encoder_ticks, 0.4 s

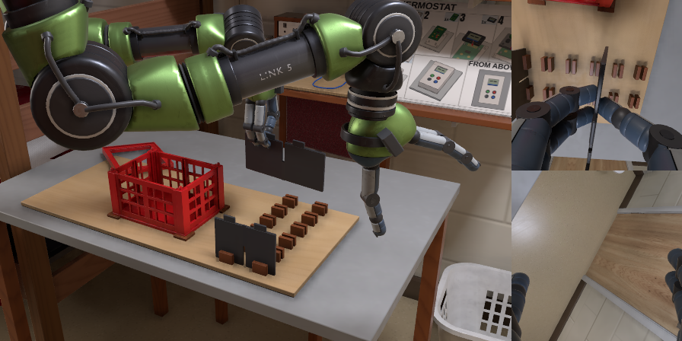R joints 11 10 95 0 -108 0, 592 -320 279, 59 -11 -80, 79 -15 60, 126, tips 0 -75 146, 12 74 147, -12 74 147. L joints -20 8 86 -34 -73 -119, 550 117 208, 0 0 -100, 80 60 0, 0, tips 0 8 144, 12 -6 147, -12 -7 146. Torso joints 829. Base. Camera 122 -867 626, 35 84 -41, 92 -39 -1
2173,2159,3134,2050,816,2047,126,0,-75,146,12,74,147,-12,74,147,1825,2144,3024,1656,1222,691,0,0,8,144,12,-6,147,-12,-7,146,829,0,0,2048

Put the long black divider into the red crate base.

2173,2159,3135,2050,816,2047,126,0,-75,146,12,74,147,-12,74,147,1837,2117,3083,1670,1197,659,0,0,-16,130,12,15,136,-12,12,136,829,0,0,2048
